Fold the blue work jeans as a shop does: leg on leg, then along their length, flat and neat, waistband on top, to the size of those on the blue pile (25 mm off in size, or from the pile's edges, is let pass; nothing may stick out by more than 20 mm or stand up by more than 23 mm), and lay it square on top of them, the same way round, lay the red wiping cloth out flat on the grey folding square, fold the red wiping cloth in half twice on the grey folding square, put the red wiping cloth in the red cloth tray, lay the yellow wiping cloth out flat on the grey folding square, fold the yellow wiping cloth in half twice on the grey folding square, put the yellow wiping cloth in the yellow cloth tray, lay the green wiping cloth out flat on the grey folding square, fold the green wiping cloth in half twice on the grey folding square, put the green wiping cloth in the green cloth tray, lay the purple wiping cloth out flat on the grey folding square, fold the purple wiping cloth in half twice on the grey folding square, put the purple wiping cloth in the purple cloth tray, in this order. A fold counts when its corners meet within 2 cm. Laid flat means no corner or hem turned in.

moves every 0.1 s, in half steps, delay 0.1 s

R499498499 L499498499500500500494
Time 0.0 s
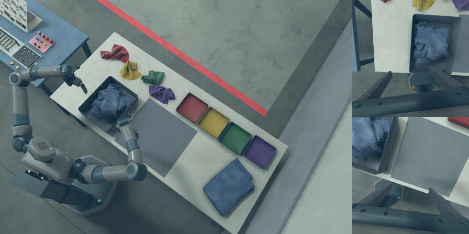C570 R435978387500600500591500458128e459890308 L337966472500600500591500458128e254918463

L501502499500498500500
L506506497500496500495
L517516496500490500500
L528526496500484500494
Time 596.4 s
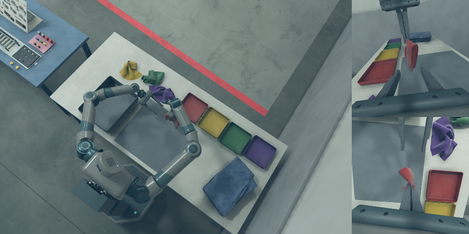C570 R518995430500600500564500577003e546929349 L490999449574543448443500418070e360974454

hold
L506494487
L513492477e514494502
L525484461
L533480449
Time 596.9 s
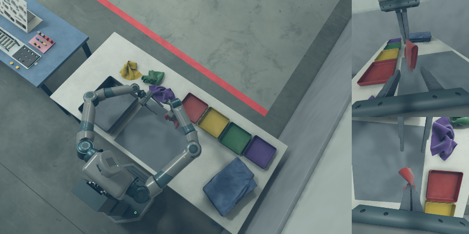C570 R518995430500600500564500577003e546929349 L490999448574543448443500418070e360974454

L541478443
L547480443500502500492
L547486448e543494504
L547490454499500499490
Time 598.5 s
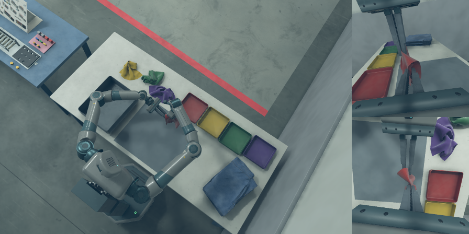C570 R518995429500600500564500577003e546929349 L506999432574542448442500418011e372974455

L500520500e508508497
L503522500
L503522500
L501522501
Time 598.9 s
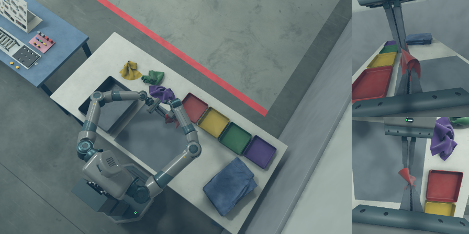C570 R518995430500600500564500577003e546929349 L506999433574542448442500418007e372975454

L501518501
L501514501
L501508499
hold
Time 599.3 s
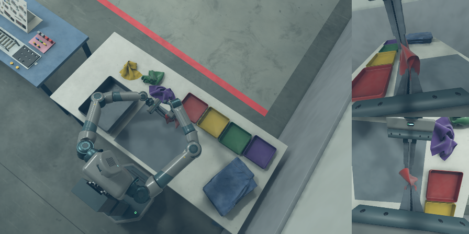C570 R518995430500600500564500577003e546929349 L506999433574542447442500418007e373977454

hold
hold
hold
hold
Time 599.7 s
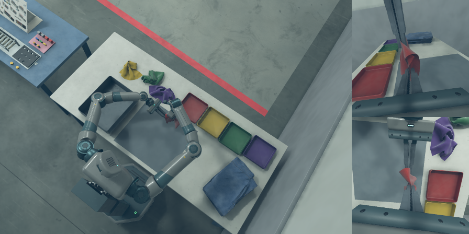C570 R518995429500600500564500577003e546929349 L506999433574542448442500418007e373977454

hold
hold
hold
L497496500501500499508
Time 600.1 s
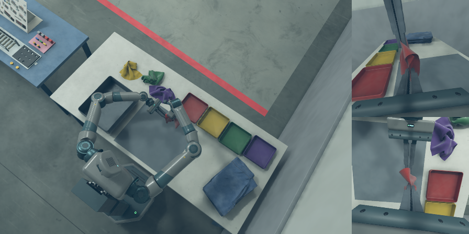C570 R518995430500600500564500577003e546929349 L506999433574542448442500418007e373977454

L493492502501500499513
L487490505
L481486509
L471480514
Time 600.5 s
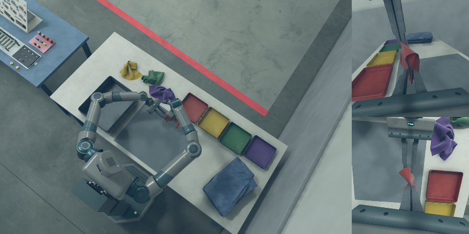C570 R518995430500600500564500577003e546929349 L506999434574542448442500418020e372977454

L463474520500500500503
L457470523
L459470522500500500529e471480506
L465472517
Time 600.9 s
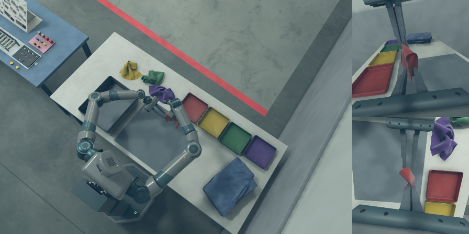C570 R518995430500600500564500577003e546929349 L501999437574542448442500418023e368976454

L472476510500500500530
L479480505
L480484504500500500529
L485486502
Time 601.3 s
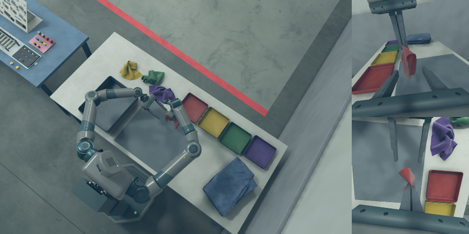C570 R518995430500600500564500577003e546929349 L496999440574542448442500418082e363973455

L489488501
hold
hold
hold
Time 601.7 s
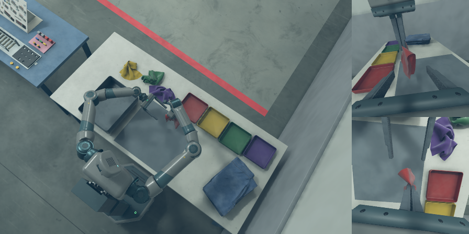C570 R518995430500600500564500577003e546929349 L494999440574542448443500418110e361972455

hold
hold
L511498488
L526496478
L549496464
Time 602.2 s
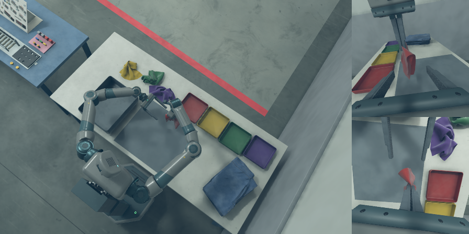C570 R518995430500600500564500577003e546929349 L494999440574542448442500418110e361972455

L567494456
L580492448e577494502
L580490448501500501490
L563490457
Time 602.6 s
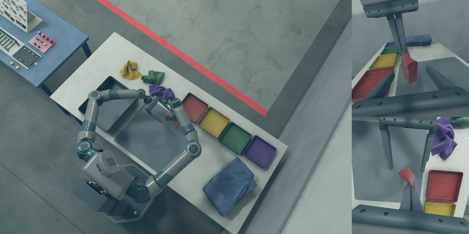C570 R518995430500600500564500577003e546929349 L504999433574542448442500418110e369972455

L544492470501500501470
L523496486
L511500494500500500475
L506502500
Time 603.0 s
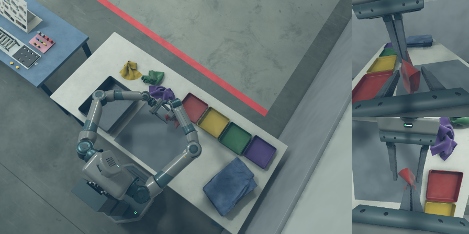C570 R518995429500600500564500577003e546929349 L511999429574543448442500418060e377970455

L503504500500500500475
L500506500
L500508500500500500490
L500508500500500500490
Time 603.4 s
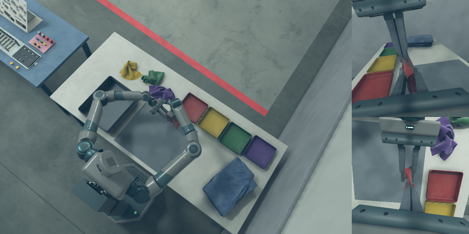C570 R518995429500600500564500577003e546929349 L512999429574543448442500418014e378971455

L500506500500500500494
L499506499
L499506499
L499508499
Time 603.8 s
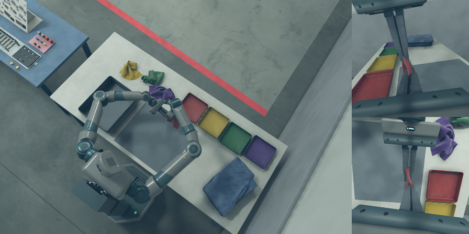C570 R518995429500600500564500577003e546929349 L512999430574542448442500418006e378972455

L499510499
L497514500
L497516500
L494520503
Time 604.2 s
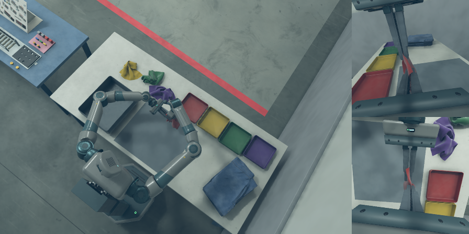C570 R518995429500600500564500577003e546929349 L512999430574542448442500418006e378973455

L494524503
L493528505
L492528506
L492528503
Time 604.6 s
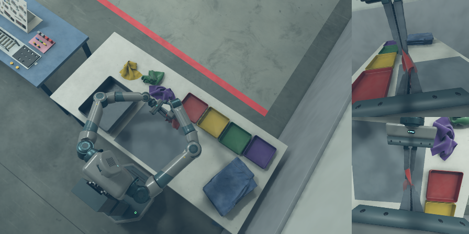C570 R518995430500600500564500577003e546929349 L511999431574542448442500418006e377976454

L492530503e500518494
L492530503
L493528505
L493524505
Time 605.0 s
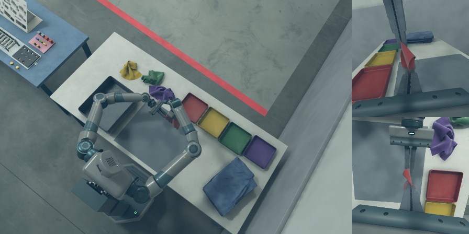C570 R518995430500600500564500577003e546929349 L510999432574542448442500418006e377978453

L494520503
L496516502
L497510500
L497506500
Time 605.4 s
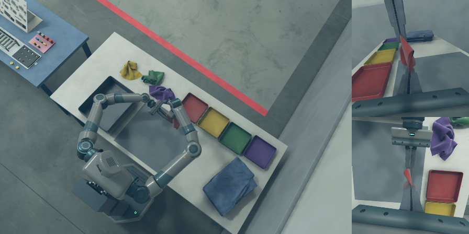C570 R518995430500600500564500577003e546929349 L509999433574542448442500418006e376981452

hold
hold
hold
hold
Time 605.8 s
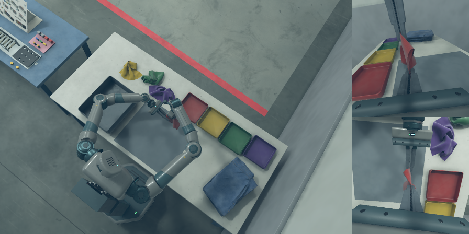C570 R518995429500600500564500577003e546929349 L509999433574542448442500418006e376981452

hold
L501500496
L503502494
L507508493
L510512492
L510514492
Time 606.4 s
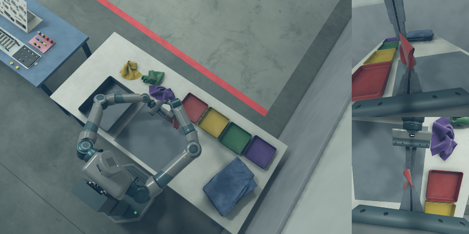C570 R518995429500600500564500577003e546929349 L510999433574543448442500418006e376982452

L510512492
L507508493
L507506493
hold
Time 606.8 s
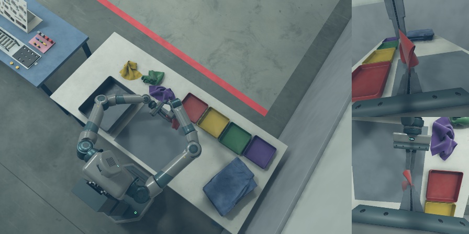C570 R518995430500600500564500577003e546929349 L511999432574542448442500418006e378983451

hold
hold
hold
L500498497500500500497
hold
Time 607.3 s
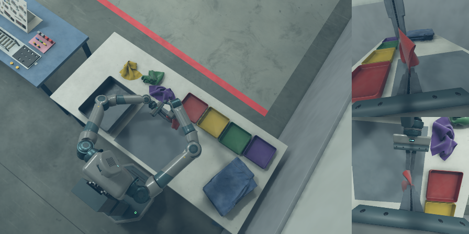C570 R518995429500600500564500577003e546929349 L511999431574543448442500418005e379984451

L499498499
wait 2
L494498500
R498496496 L489498501499498501500
R497498492 L482498502497496503500e489490503
